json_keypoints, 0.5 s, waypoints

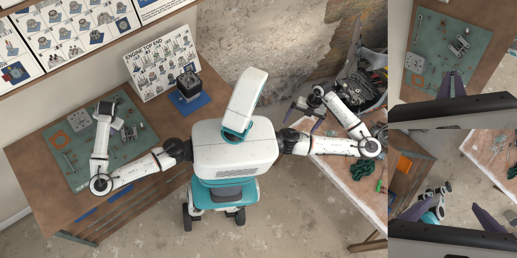R 197 -388 179, -18 10 -98, -50 -87 0, 128. L 246 537 200, 11 16 -98, -50 -84 -19, 10. Base. Camera -411 228 1465, 44 -6 -89, -10 -99 2
{"right": {"points": [217.7, -400.1, 296.7, 233.4, -323.8, 179.2, 159.7, -452.1, 179.2]}, "left": {"points": [232.7, 518.3, 317.2, 238.6, 524.6, 196.6, 253.7, 550.1, 202.5]}, "base": [0.0, 0.0, 0.000]}

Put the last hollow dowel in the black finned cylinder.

{"right": {"points": [217.7, -400.2, 296.5, 233.3, -323.9, 179.0, 159.6, -452.2, 179.1]}, "left": {"points": [345.5, 370.8, 366.6, 360.5, 375.5, 247.2, 373.6, 390.5, 251.2]}, "base": [-0.1, 0.0, 0.000]}
